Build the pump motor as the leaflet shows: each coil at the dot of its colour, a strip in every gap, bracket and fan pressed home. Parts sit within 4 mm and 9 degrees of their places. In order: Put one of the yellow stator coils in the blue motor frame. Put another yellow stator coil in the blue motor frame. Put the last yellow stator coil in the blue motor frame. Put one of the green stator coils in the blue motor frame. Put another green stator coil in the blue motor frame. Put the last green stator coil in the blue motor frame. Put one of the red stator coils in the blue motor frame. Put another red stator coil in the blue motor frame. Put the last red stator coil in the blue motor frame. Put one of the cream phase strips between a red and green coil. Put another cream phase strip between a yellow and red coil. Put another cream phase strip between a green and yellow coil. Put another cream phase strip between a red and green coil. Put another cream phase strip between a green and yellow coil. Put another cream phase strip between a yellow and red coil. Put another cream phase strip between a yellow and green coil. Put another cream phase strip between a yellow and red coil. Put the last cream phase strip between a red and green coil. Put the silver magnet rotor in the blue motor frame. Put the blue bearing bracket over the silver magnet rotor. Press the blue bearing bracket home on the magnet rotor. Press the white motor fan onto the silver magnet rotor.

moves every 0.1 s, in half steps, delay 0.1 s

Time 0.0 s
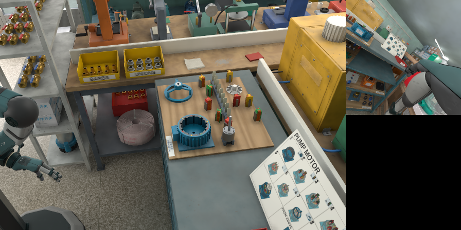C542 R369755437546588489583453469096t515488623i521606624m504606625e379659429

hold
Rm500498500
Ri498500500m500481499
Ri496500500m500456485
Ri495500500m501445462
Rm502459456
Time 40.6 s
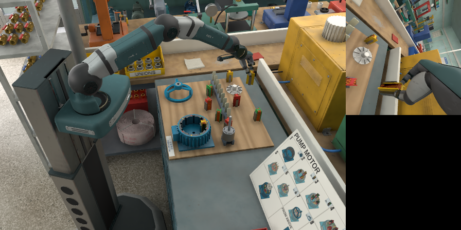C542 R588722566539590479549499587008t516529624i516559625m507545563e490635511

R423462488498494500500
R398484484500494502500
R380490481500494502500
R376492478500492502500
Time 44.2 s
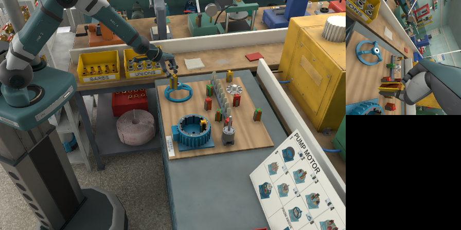C542 R497713544536590475557500582008t515529624i516560625m507545563e409599508

R502498496 B558499470
B563498468
B564498468
B561498470
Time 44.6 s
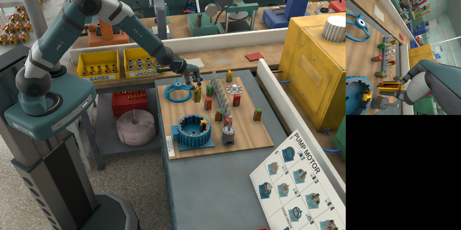C542 R524713517533590472565500576008t515529624i516560625m507545563e431599490

B556499474
B548499478
B537499482
R496498502 B524500488
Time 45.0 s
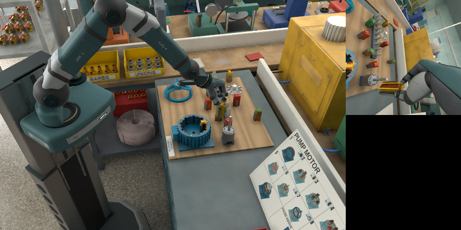C542 R546713492531590469570500571008t515529624i516560625m507545563e452599471

B510500496
hold
hold
hold
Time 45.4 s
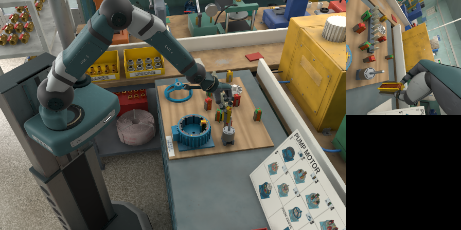C542 R549713488531590469571500570008t515529624i516560625m507545563e458599466

hold
hold
R498496502
hold
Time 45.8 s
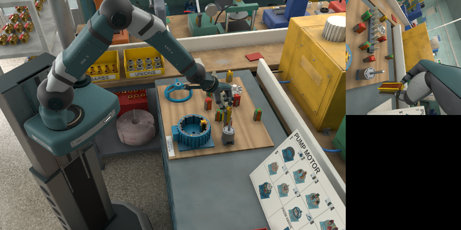C542 R549713487531590469571500570008t515529624i516560625m507545563e458599466

hold
hold
R477510508500498500500
R453524516500494500500
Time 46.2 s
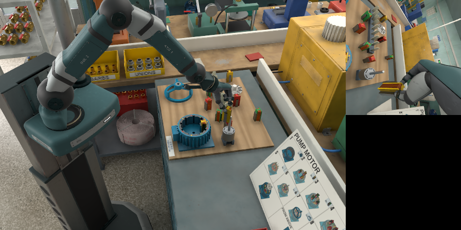C542 R549713488531590469571500570008t515529624i516560625m507545563e457599466

R428538524498490498500
R410548527498488498500
R398556532498486498500
R396560534498484498500
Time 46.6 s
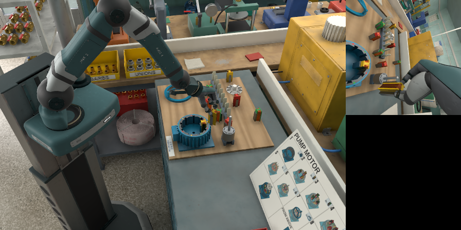C542 R536720492534589471566500575008t515529624i516560625m507545563e456598469

R404562532498484500500
R418562527498486500500
R445554518500490500500
R471544510
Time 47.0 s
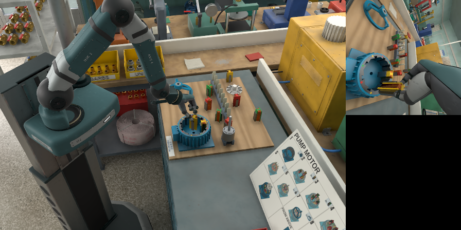C542 R514735499538589474557500582008t515529624i516560625m507545563e457602476

R488524505
R496506502
hold
hold
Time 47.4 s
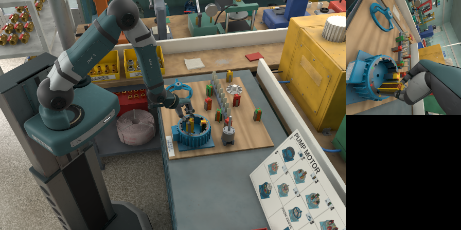C542 R512740500538589474556500583008t515529624i516560625m507545563e460606479

R498506502
R498514502502500500500
R498518502
R498518500
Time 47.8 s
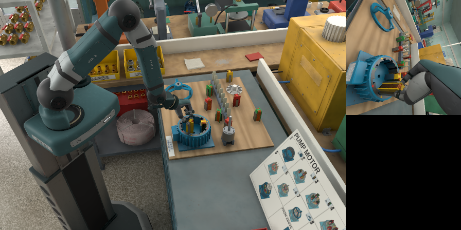C542 R512742500538589475556499583008t515529624i516560625m507545563e460607479

hold
hold
hold
hold
R502524500500502502500
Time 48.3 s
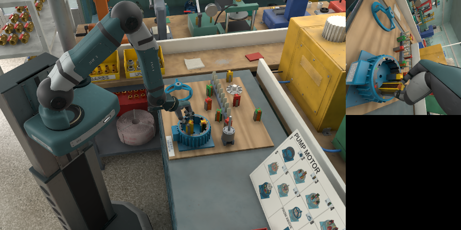C542 R512744500538589475556499583008t515529624i516560625m507545563e462609480

R502546498
R502550498
R502542500t502526490i505474488
R500522500t500509498i501491497
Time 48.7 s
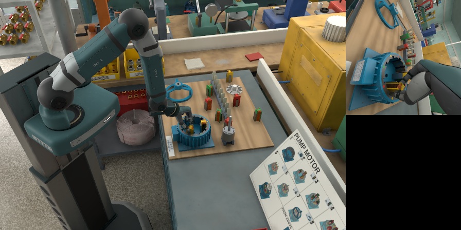C542 R512753500537589475557500582008t515529624i516560625m507545563e466616482

R500506500t500499500i500501500
Rt500497500i500503500
Rt500496500i500505500
Rt500495500i500508500m500500502
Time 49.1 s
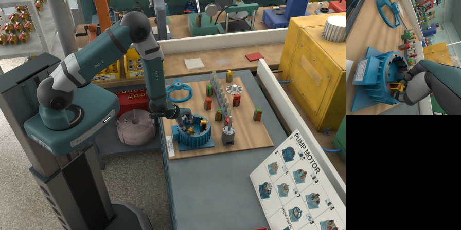C542 R512755500537589475557500582013t515526624i516562625m507545563e467619483

Rm500499507
Rt500499500i500504500m500500506
Rt500502500m500500506
Rt500502500m500500505
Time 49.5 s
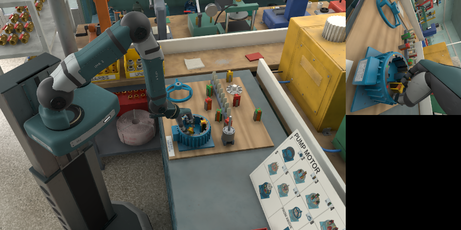C542 R512755500537589475557500582020t515522624i516570625m507544569e467619483

Rm500500502
Rm499500502
Rm499500502
R500496498m500500502
R500474498502502500500m500500501
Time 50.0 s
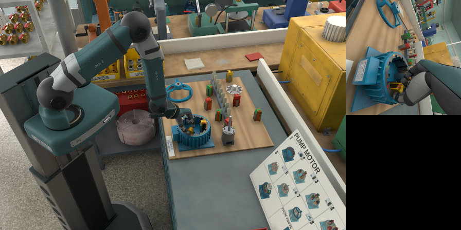C542 R512755500537589475557500582018t515524624i516570625m506544574e467619483

R499452490
R497444460500508500500
R496448424500516500500
R495458392500524500500
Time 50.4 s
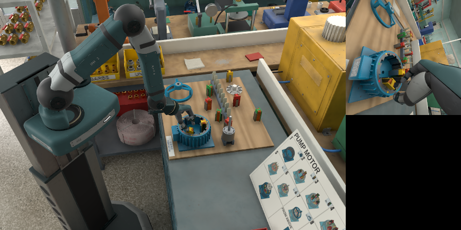C542 R512746497537589474559499581018t515524624i516570625m506544574e464611479

R494470372500528500500
R493478362500532500500
R495482360498534500500
R497482358498534500500
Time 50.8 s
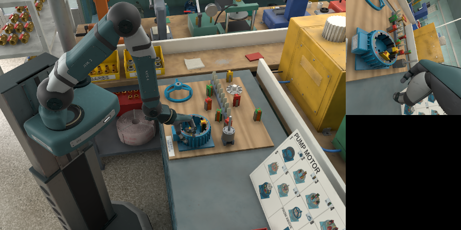C542 R510739469530590467576499565018t515524624i516570625m506544574e462604465

R495482356498536500500
R493480356500536500500
R493482356498536500500
R494482354498536500500
